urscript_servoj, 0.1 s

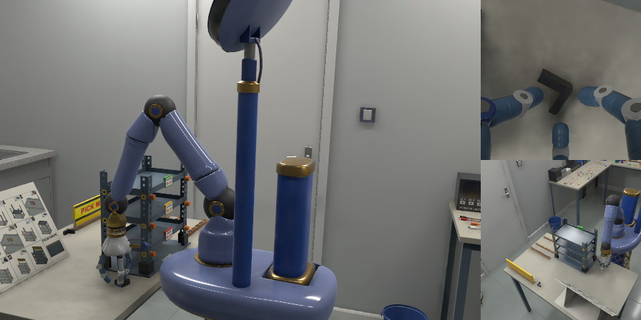R joints -4 30 8 132 -12 19 -54, 389 64 25, 0 0 -100, 24 97 0, 40, tips 0 -28 146, 24 14 147, -24 14 147. Torso joints 589. Base. Camera -463 1384 738, 31 -93 -20, -94 -33 3
servoj([-0.0672, 0.5255, 0.1363, 2.3022, -0.2072, 0.3251, -0.9491])
rq_move(183)
set_thumb([0.000, -0.028, 0.146])
set_index([0.024, 0.014, 0.147])
set_middle([-0.024, 0.014, 0.147])
set_torso([0.589])
set_base([0.000, 0.000, 0.0000])

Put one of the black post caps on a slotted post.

servoj([-0.0760, 0.5491, 0.1246, 2.3036, -0.2163, 0.2975, -0.9416])
set_index([0.024, 0.014, 0.146])
set_middle([-0.024, 0.014, 0.146])
